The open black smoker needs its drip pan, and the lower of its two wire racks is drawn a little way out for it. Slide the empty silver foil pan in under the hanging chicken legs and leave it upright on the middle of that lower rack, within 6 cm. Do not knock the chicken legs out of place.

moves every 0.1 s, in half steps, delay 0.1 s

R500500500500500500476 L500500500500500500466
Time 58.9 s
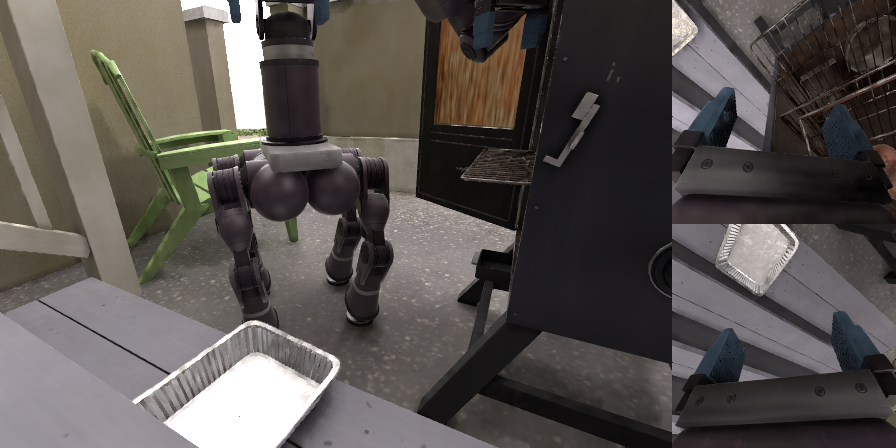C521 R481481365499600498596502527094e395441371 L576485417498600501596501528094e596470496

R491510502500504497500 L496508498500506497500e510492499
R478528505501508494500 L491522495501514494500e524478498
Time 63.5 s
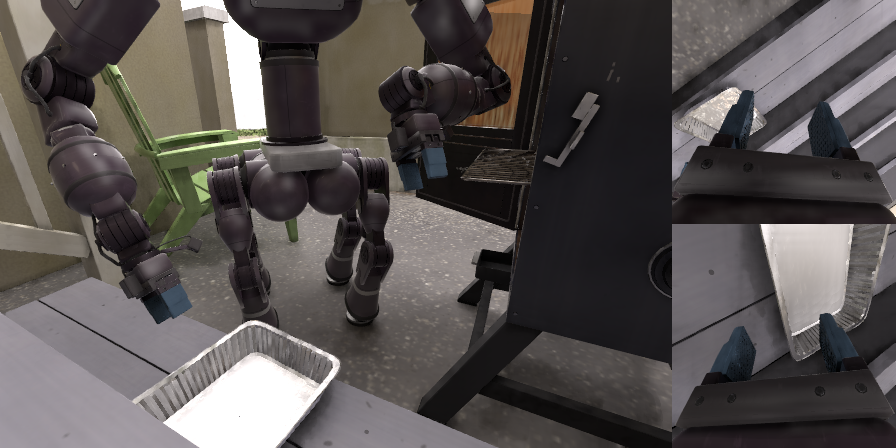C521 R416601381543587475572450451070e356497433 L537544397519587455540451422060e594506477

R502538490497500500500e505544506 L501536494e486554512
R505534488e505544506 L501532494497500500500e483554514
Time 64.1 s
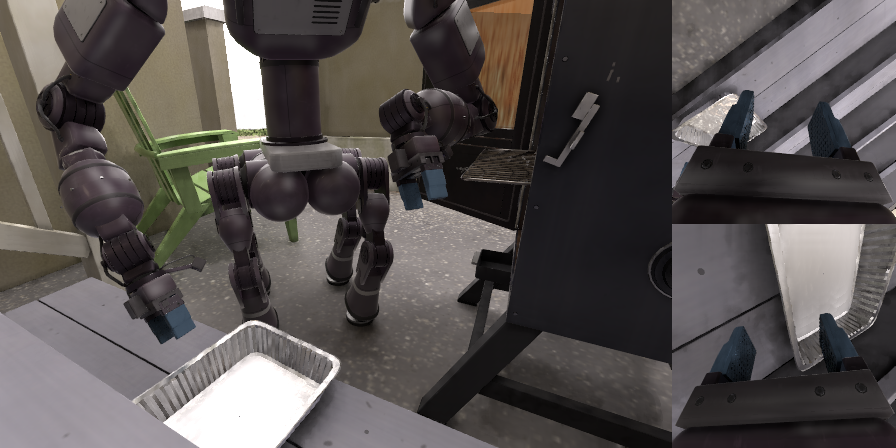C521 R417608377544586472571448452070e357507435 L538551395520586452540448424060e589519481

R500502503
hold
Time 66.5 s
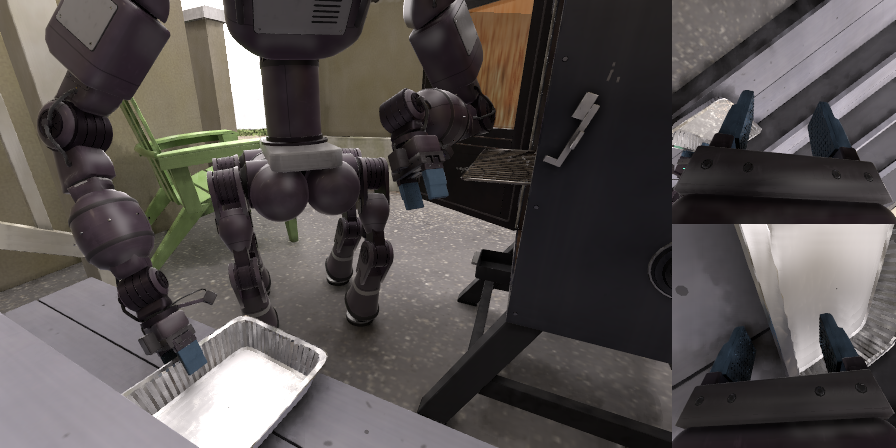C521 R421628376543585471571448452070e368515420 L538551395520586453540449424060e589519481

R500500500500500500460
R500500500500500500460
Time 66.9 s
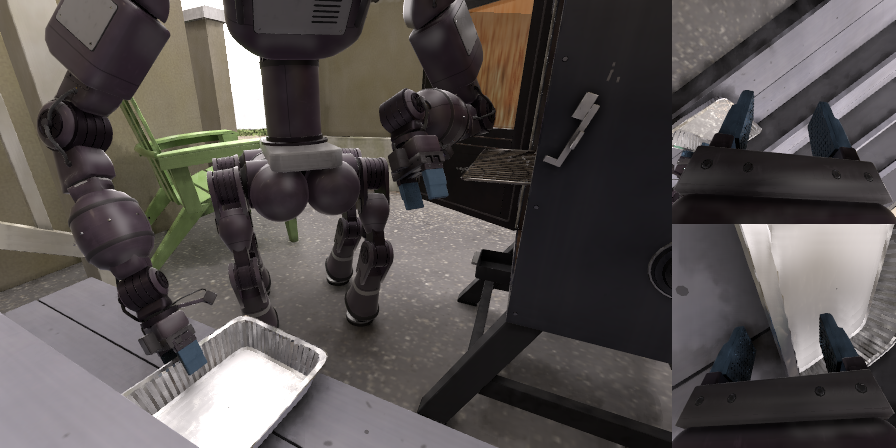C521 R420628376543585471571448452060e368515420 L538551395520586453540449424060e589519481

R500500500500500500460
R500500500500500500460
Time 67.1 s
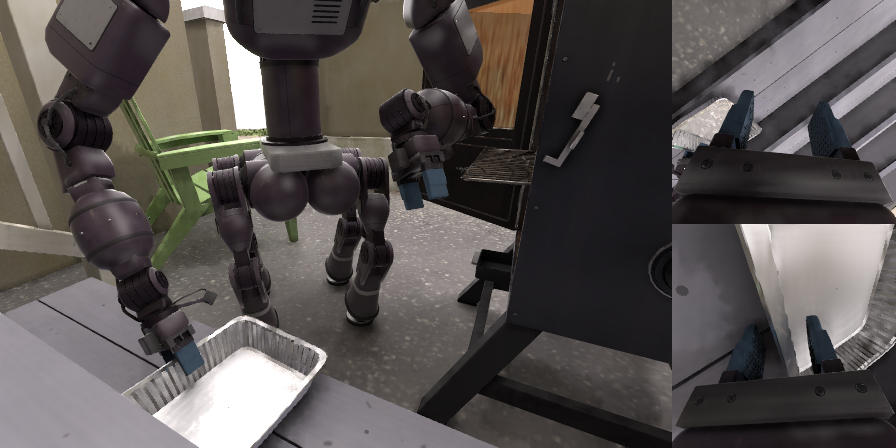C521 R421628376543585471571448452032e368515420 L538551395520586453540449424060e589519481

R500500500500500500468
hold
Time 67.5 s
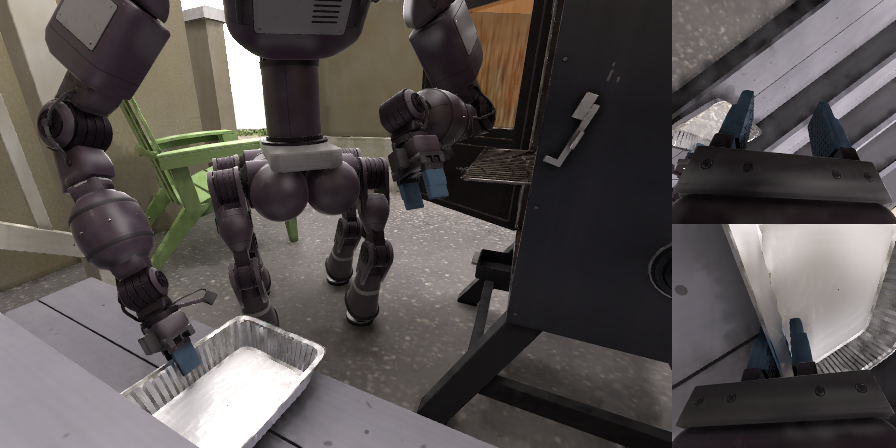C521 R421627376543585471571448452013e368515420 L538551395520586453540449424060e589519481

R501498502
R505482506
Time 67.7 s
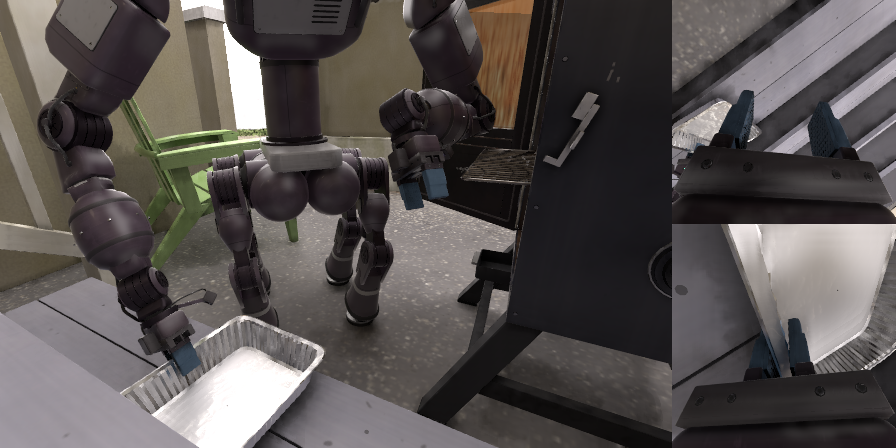C521 R421627376543585471571448452013e368515421 L538551395520586453540449424060e589519481

R513464510502500499500
R529454525
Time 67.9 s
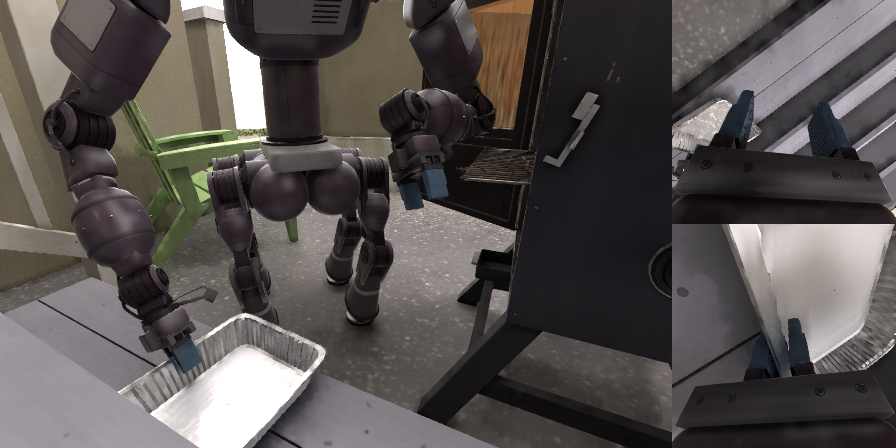C521 R422624377543586472571448452013e367515427 L538551395520586453540449424060e589519481

R545454532
R544466537
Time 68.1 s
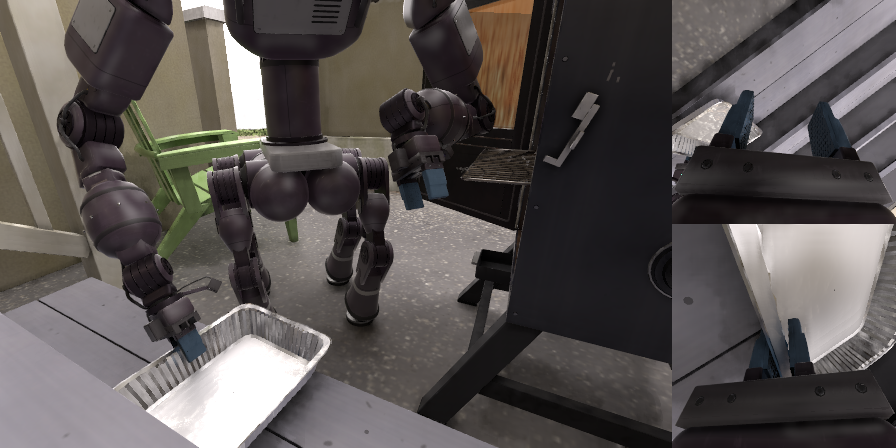C521 R426619380543586472571448452013e369516437 L538551395520586453540449424060e589519481

R535476526
R520490515
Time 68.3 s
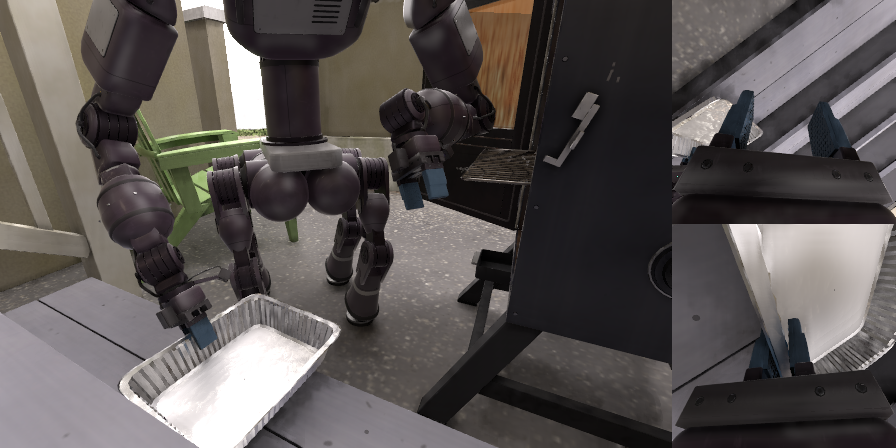C521 R430617383543586472571448452013e371517443 L538551395520586453540449424060e589519481

hold
hold
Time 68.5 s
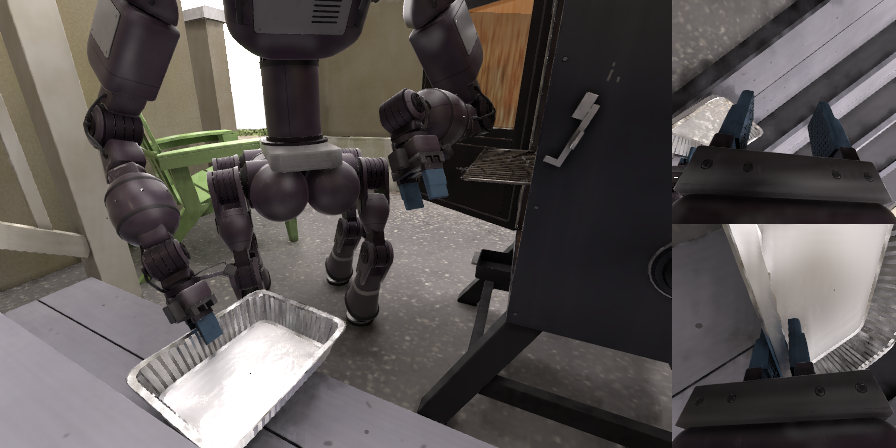C521 R431616384543585472571448452013e371517445 L538551395520586453540449424060e589519481

R500498500 L500498500
R502492499 L502492499
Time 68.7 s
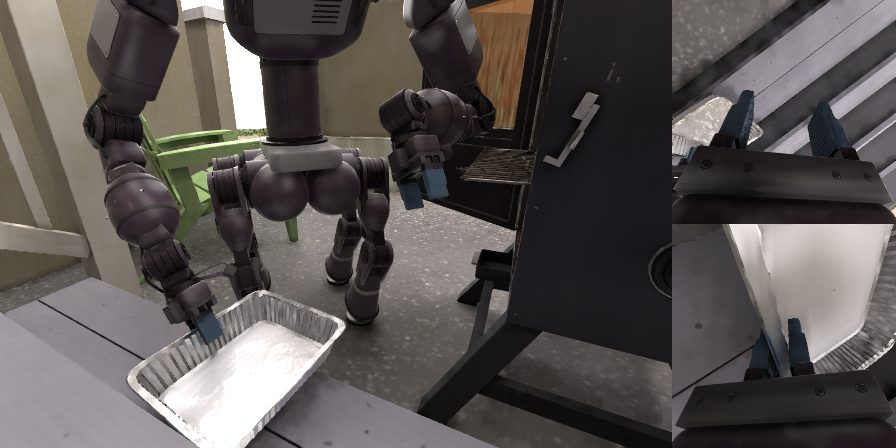C521 R431616384544585472571448452013e371517445 L538551395520586453540449424060e589519481

R503482497497500500500e505490509 L502482496497500500500e490490506
R505470493e508480509 L501470494e485478510
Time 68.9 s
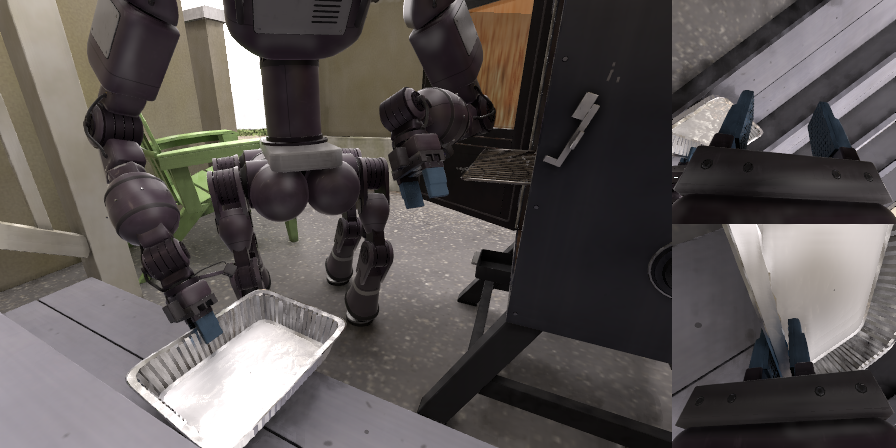C521 R431615383543585471571448452013e371516446 L538549395520585452540448424060e588518481

R504458492e506470508 L500456497497500500500e485466510
R502452493499500498500e505464512 L500450497e488462507
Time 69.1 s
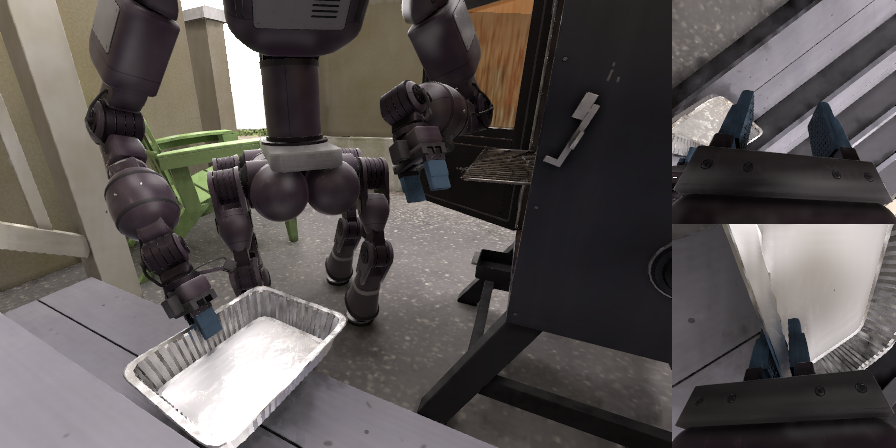C521 R431610382544585470571447453013e372513446 L538545394520585451540447425060e587515482

R502442493e503460516 L500442497499500498500e488460505
R502442496497500500500e502460514 L502442499e491458505
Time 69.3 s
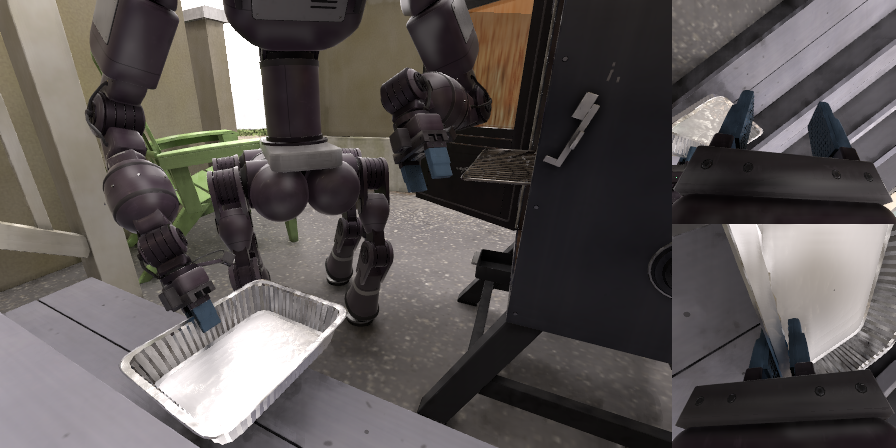C521 R432604381544584470570446453013e372509448 L539538394521584451539447425060e586511483

R502450496e503462510 L500450500e492456506
R502456499e504462507 L499456498498500501500e494454505
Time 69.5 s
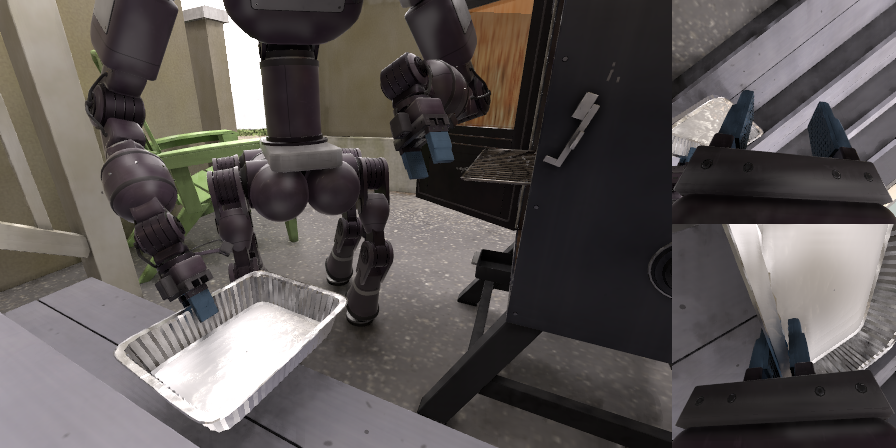C521 R432599381544584469570446454013e373505449 L539533394521584450539446425060e585506483

R502454499e504462507 L499454498e494454505
R498458501e504462507 L500456500e494454505
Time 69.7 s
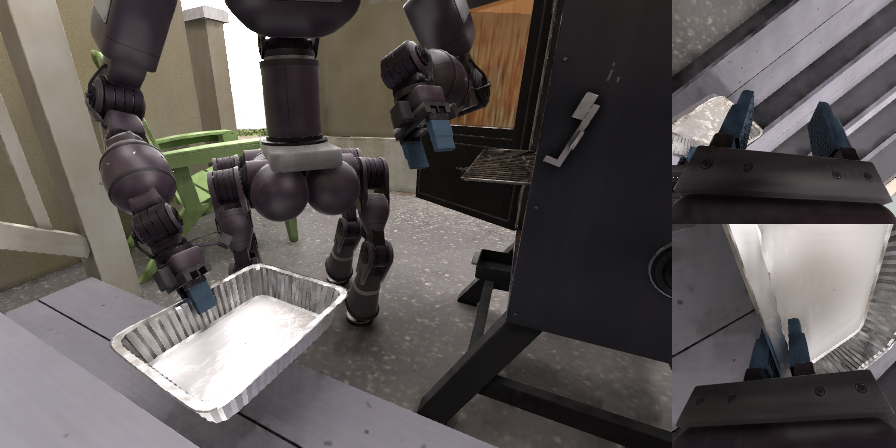C521 R432594380544584469570446454013e373501450 L538528393521584450539446426060e584502484

R500456497e504462507 L501456502e494452505
R500458500e502460506 L500458500e494452505
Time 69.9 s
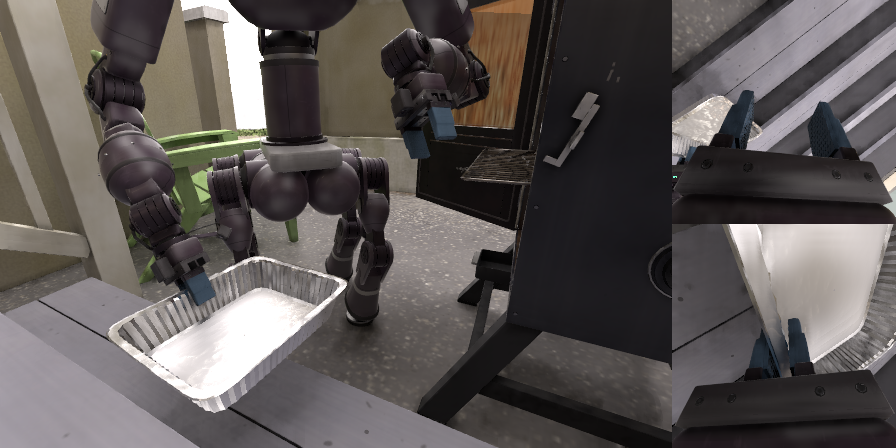C521 R432589380544584469570446454013e374497451 L539523393521584450539446426060e584497484

R500456503e504460507 L500458503e494452505
R500458503e504460507 L498458501e492452506
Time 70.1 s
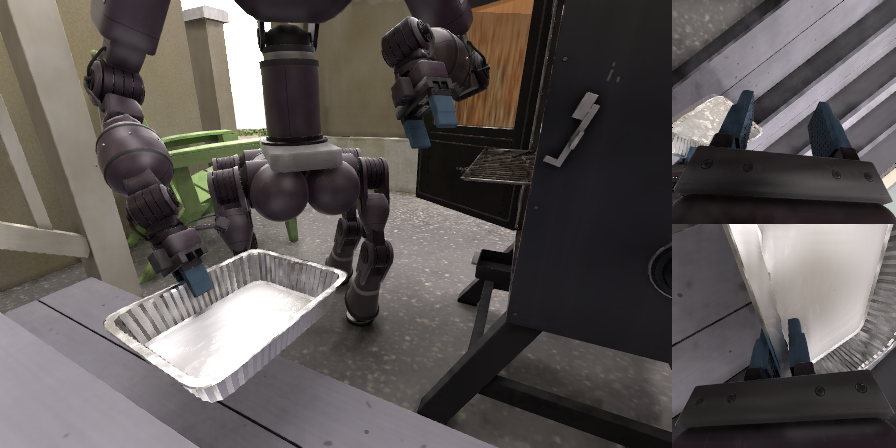C521 R432585380544584469570446454013e374493451 L538519394521584450539446426060e583492485

R500458503e505460509 L501458502e492452506
R500458503e505460509 L500458503e492452506
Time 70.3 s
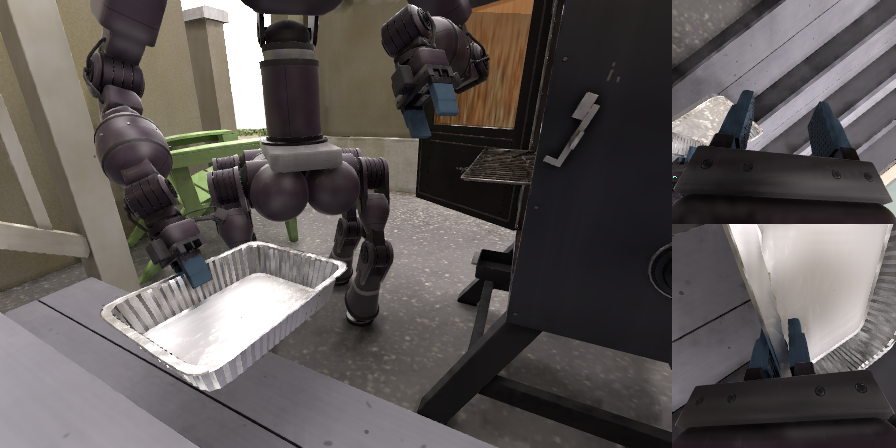C521 R432580380544584469570446454013e374489452 L539514394521584450539446426060e582487486

R498460504e506460510 L500460503e494452505
R498460504e505460509 L500462503502500499500e492452506
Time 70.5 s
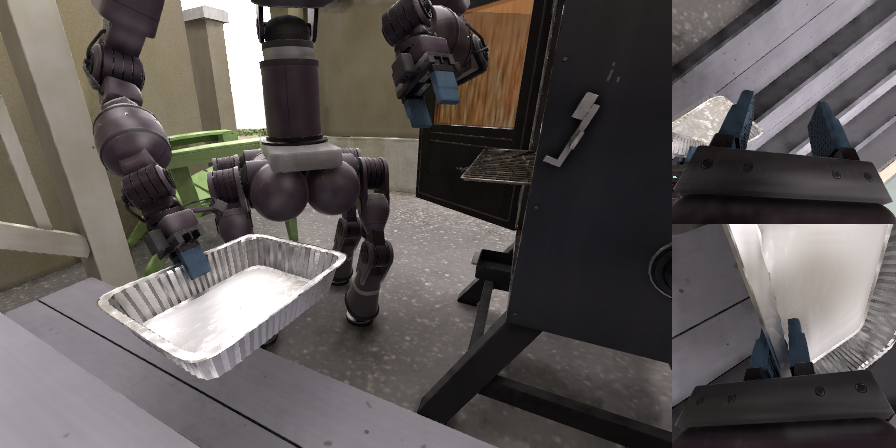C521 R432576381544584469570446454013e375485453 L539510394521584450539446426060e582482486

R498460504e506460508 L498462501e491452505
R498462507503500500500e508460509 L497462503e492450506
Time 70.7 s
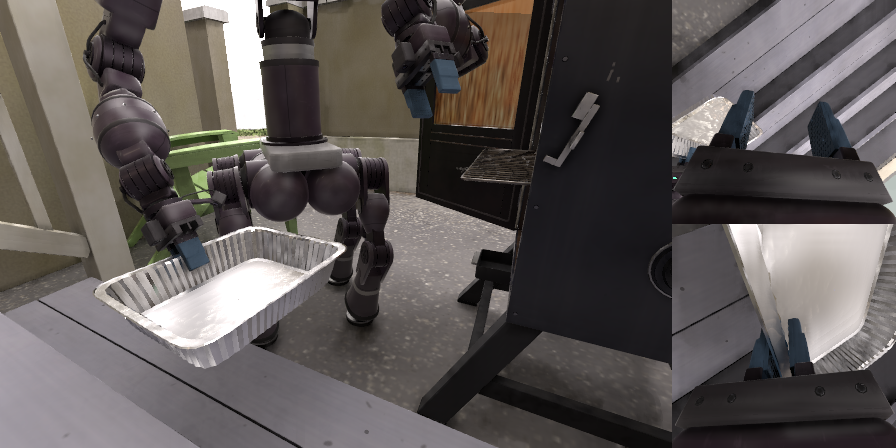C521 R432572381544584469570446454013e376481454 L538506394521584450539446425060e581477487

R498462510e509460511 L498462504501500502500e494450508
R499462508e509460511 L501464504e492450509
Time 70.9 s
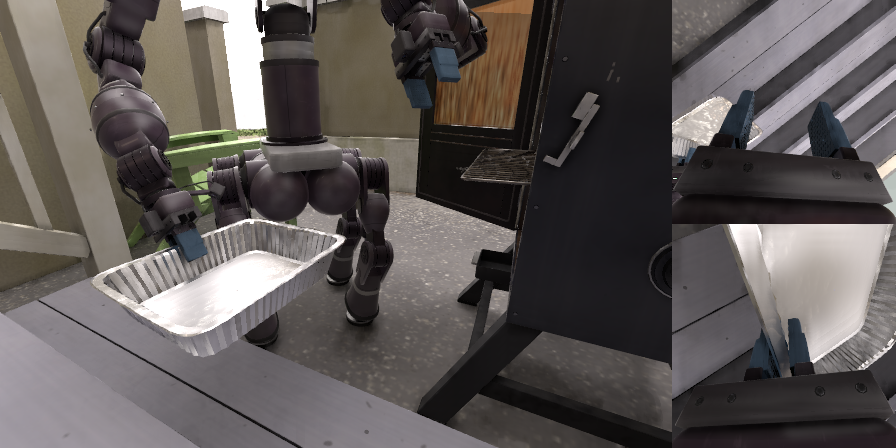C521 R432568382544585470570447453013e376477455 L538502394521584450539446425060e580471488

R496468508501500502500e511460509 L499470506503500500500e491452508
R496478508503500500500e517464504 L498480504503500500500e489456509
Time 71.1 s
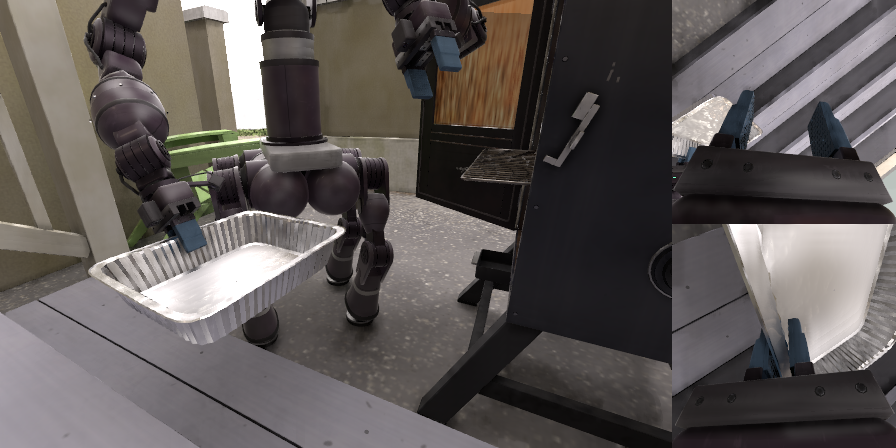C521 R431564383544585470571447453013e378473456 L538499395521585451539447425060e579466489

R499488508503500500500e515478506 L498490504e492472506
R498498507e508494506 L500500503501500502500
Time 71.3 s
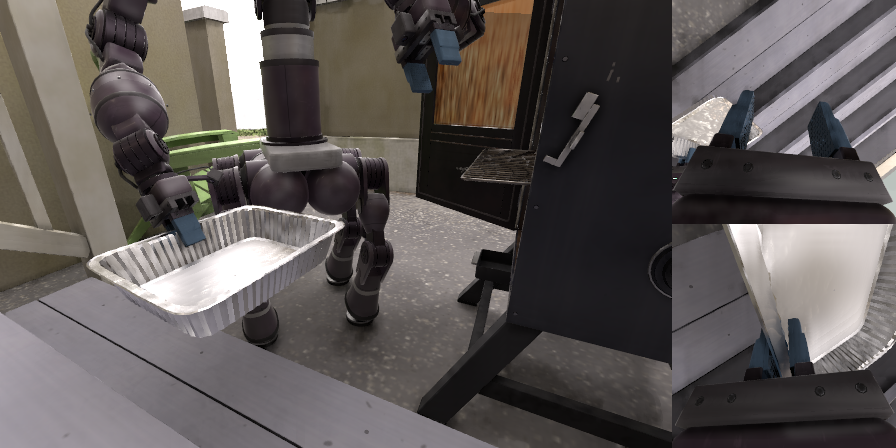C521 R431563384544585471571447452013e379470457 L538498395521585451540447425060e578463490

hold
R500498497
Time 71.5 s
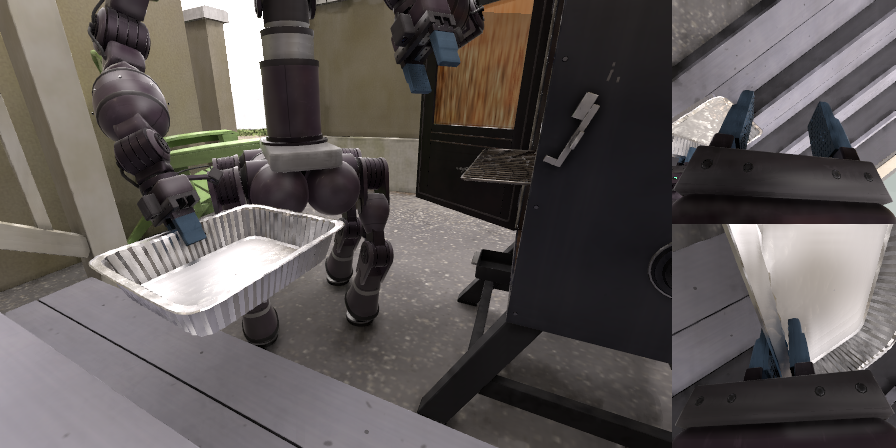C521 R431564384543586471571448452013e380470457 L538499396520586452540448424060e578463490

L499494498500500500500
L500496500
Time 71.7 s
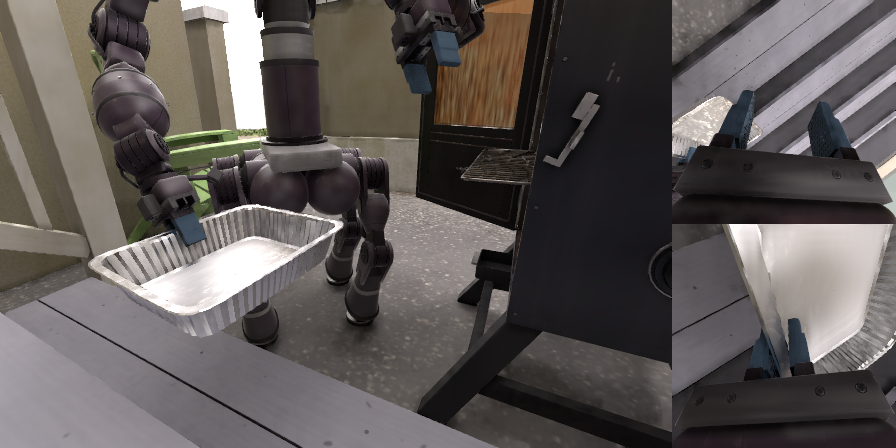C521 R431563384543585471571448452013e380470457 L538498396520585452540448424060e578463490

hold
hold
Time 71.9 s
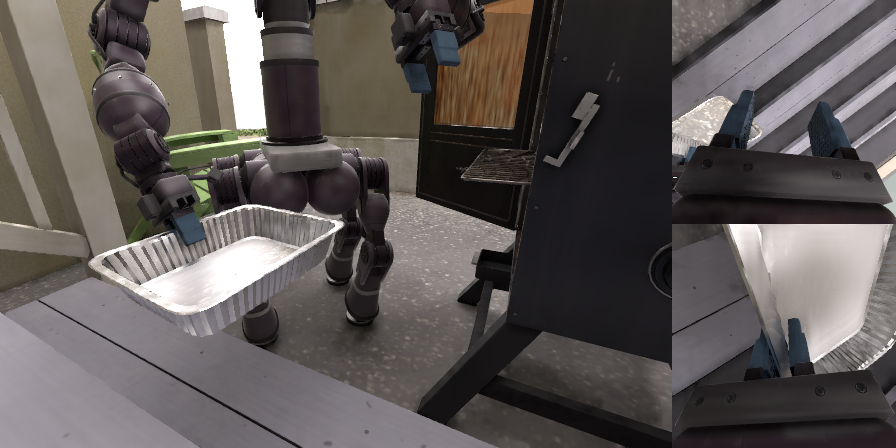C521 R431563384543585471571448452013e380470457 L538498395520586452540448424060e578463490

R500498500
hold
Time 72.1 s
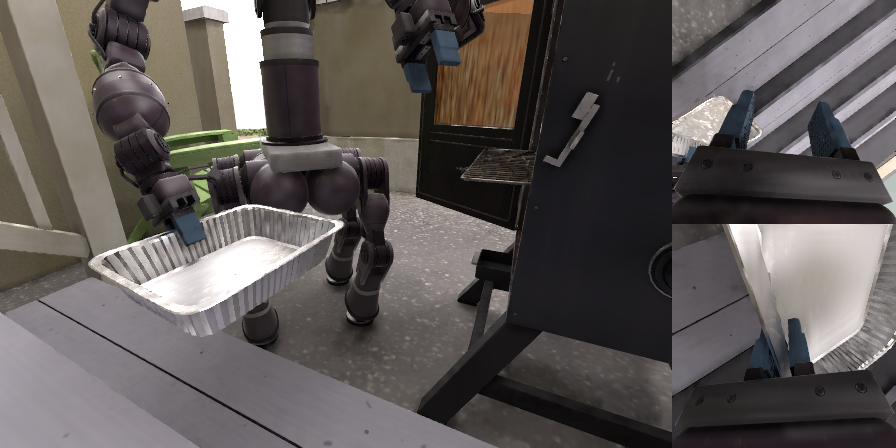C521 R431563384543585471571448452013e380470457 L538498395520586452540448424060e578463490

hold
hold
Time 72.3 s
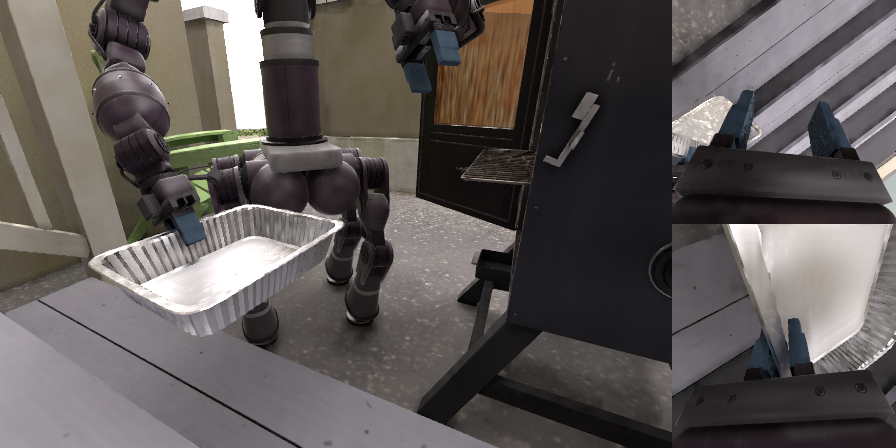C521 R431563384543585471571448452013e380470457 L538498395520586452540448424060e578463490

R517480502500496500500 L487500513502506499500
R537460503500490500500 L473502527500514497500
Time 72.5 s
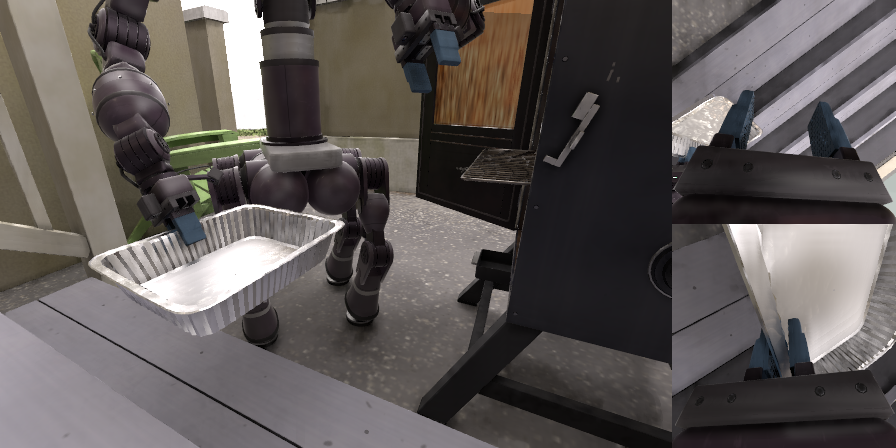C521 R432562384544586472571448453013e379470458 L537498396520586452539449423060e578463490

R555440506500484500500 L458504546500522497500
R563430510500480500500 L450508555500526497500
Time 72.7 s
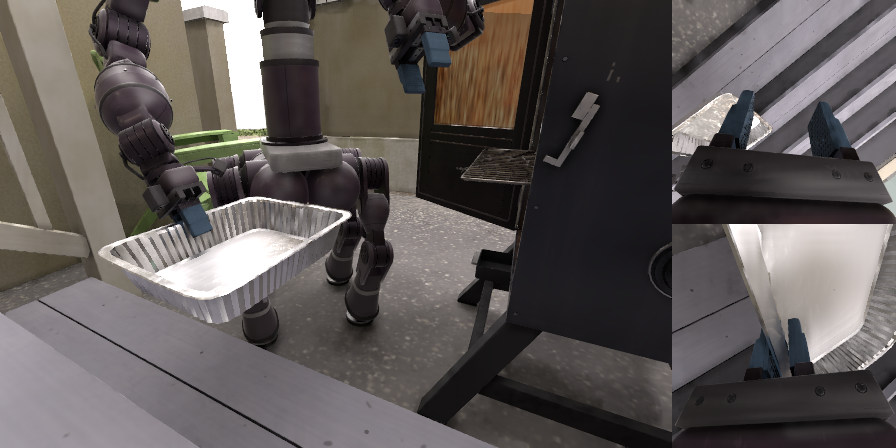C521 R437556385545586474574448456013e379470459 L533499401517585451532448421060e579463493

R567424509500478500500 L444508557501528494500
R569424505502478499500 L442508556501530494500
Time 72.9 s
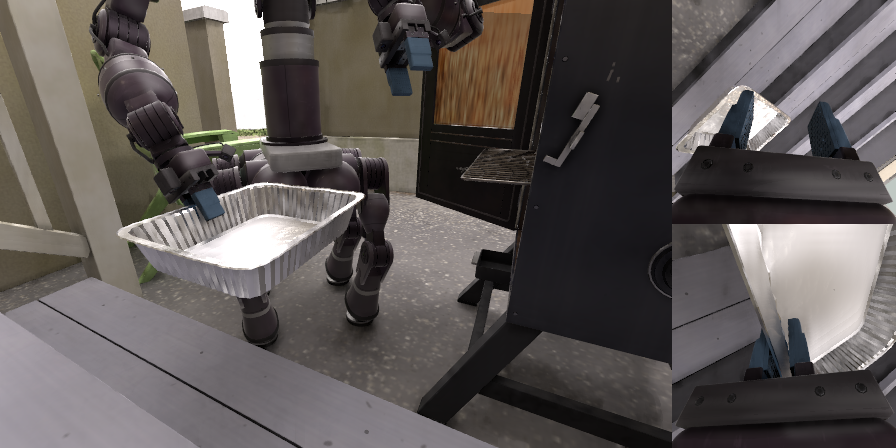C521 R444548386546586478577449462013e378470459 L528499407514585450523448418060e579463496

R571424503500478497500 L442508556502530496500
R572424505499478498500 L445512556502530496500
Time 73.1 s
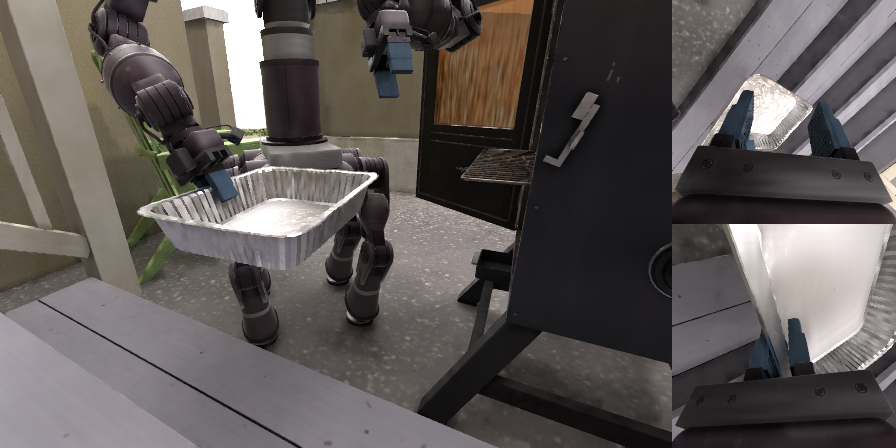C521 R452541386548586482580448468013e379470457 L522500413510585449513448416060e580463498

R572426508500478500500 L445514559500530497500
R574428504502478499500 L445514559500530497500
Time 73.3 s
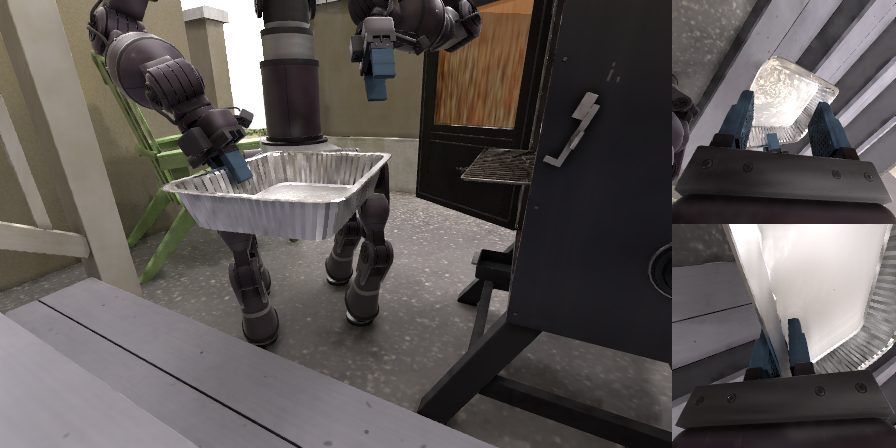C521 R459533387549586485582448475013e380470455 L516502419505585448503448415060e580463500

R571432501502480499500 L448510554500526497500
R564438501502482499500 L457508542500522497500
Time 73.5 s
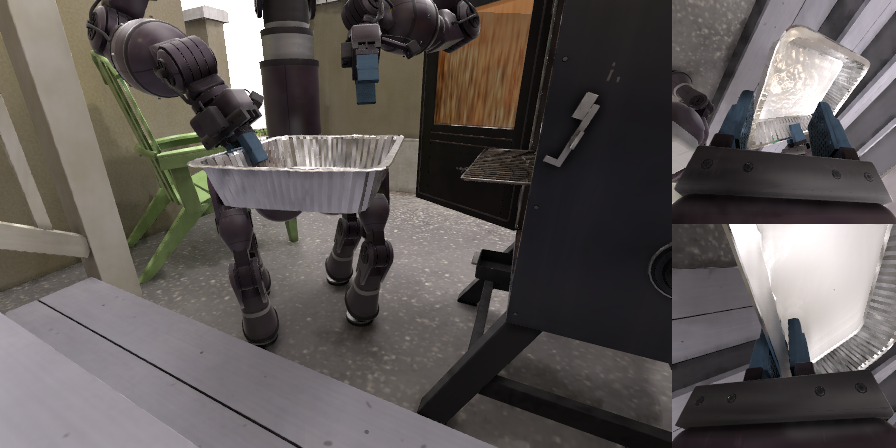C521 R466526387551586490583448481013e382470451 L511503425501585448494448415060e579463502

R549450503500484500500 L475522513
R535464502500488500500 L490540485502504499500
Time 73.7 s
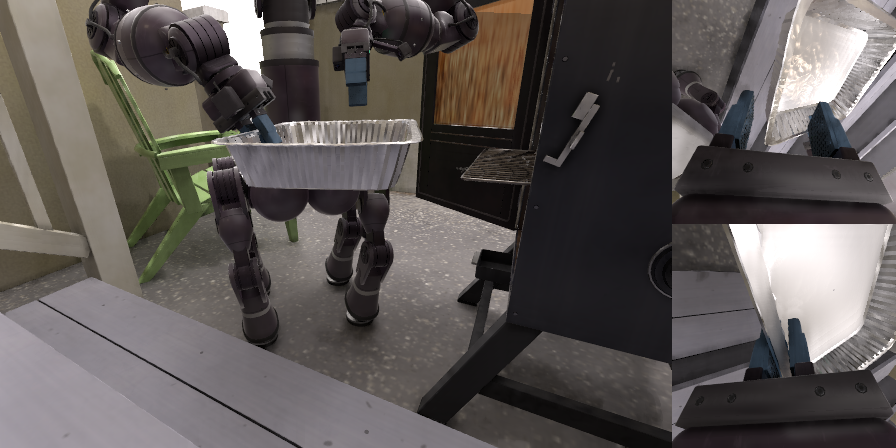C521 R472520387551586493585449486013e384470448 L507505427499585448489448415060e579463503

R518482500 L498552470
L499550467
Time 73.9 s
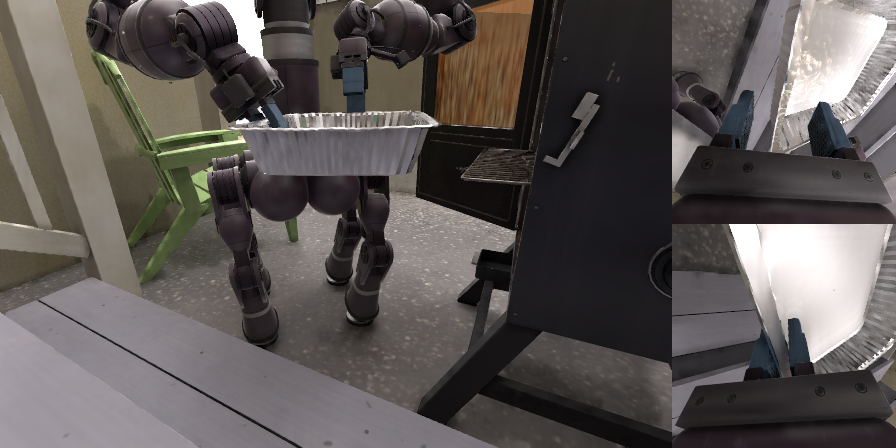C521 R474518387551586494585449488013e385470446 L507510424499585448489448415060e577464500

L498544473
L498534476
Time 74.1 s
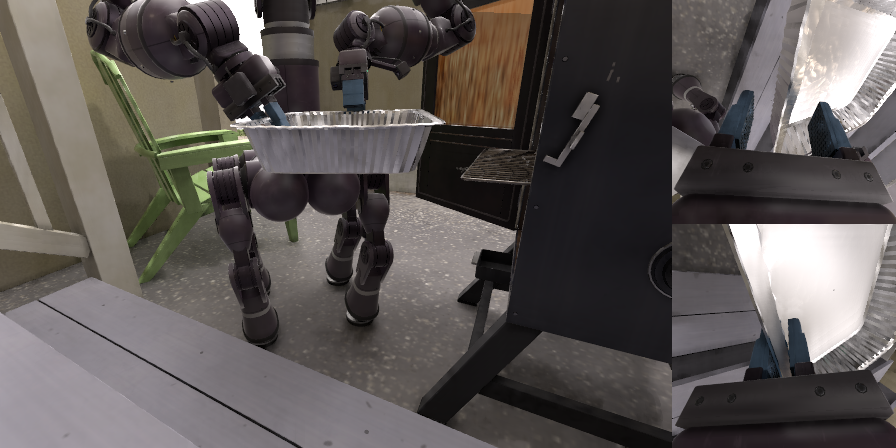C521 R474518387551586494585449488013e385470446 L507515421499586448489448415060e576465499

L499524483
L499516490
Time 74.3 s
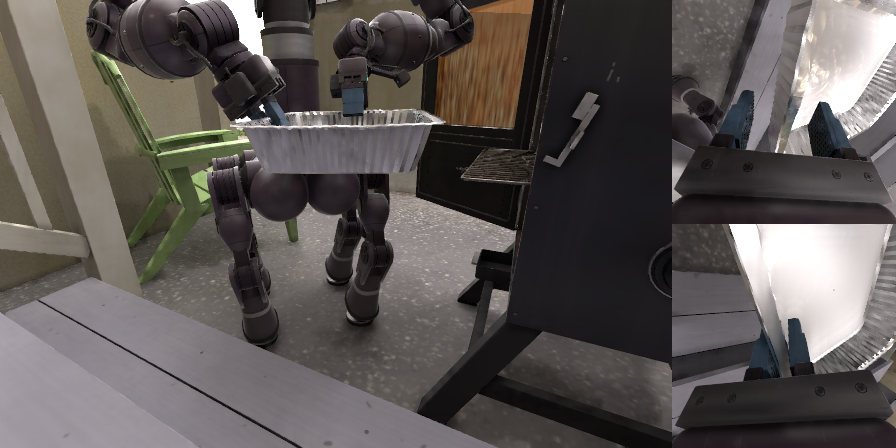C521 R474518387551586494585449488013e385470446 L507518419499586448489448415060e575466497

hold
hold
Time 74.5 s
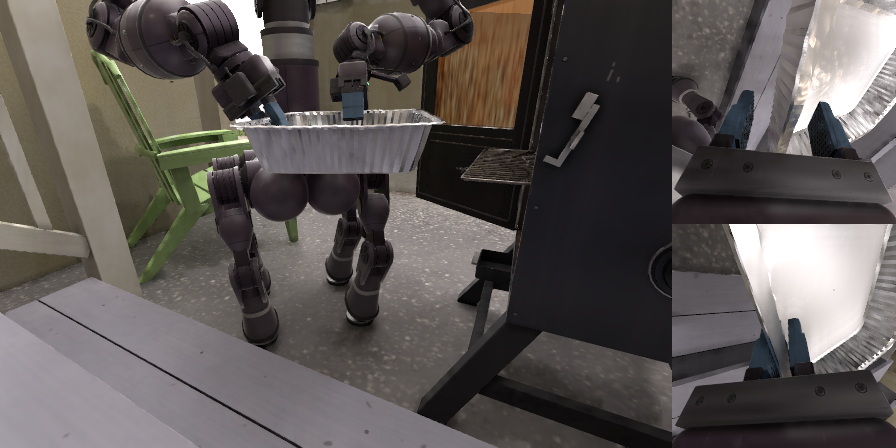C521 R474518387551586494585449488013e385470446 L507519418499586448489448415060e574466497

L500500500
hold
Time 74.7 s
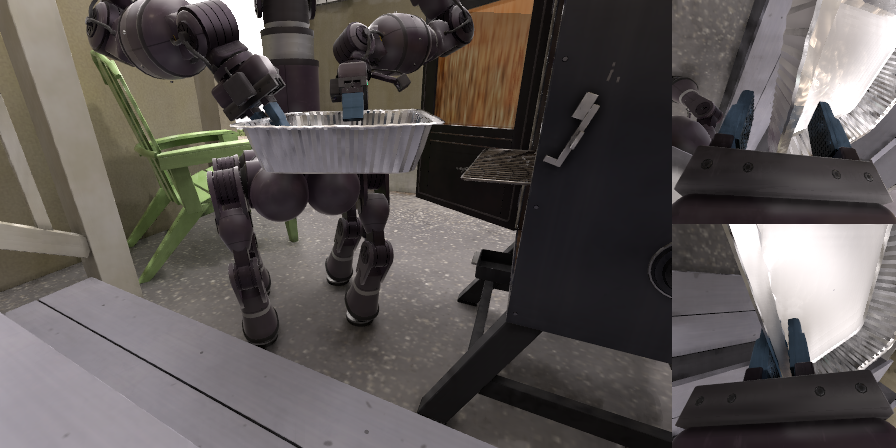C521 R474518387551586494585449488013e385470446 L507519418499586448489448415060e574466497

L500500500500500500460
L500500500500500500460
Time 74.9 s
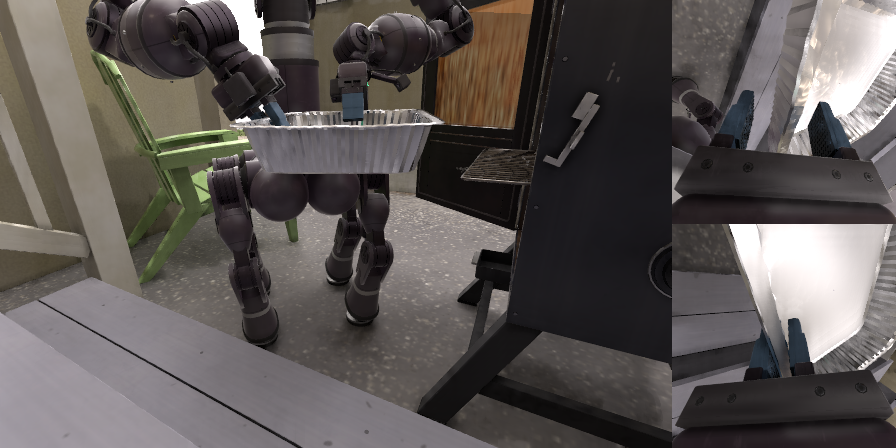C521 R474518387551586494585449488013e385470446 L507519418499586448489448415060e574466497

L500500500500500500460
L500500500500500500460
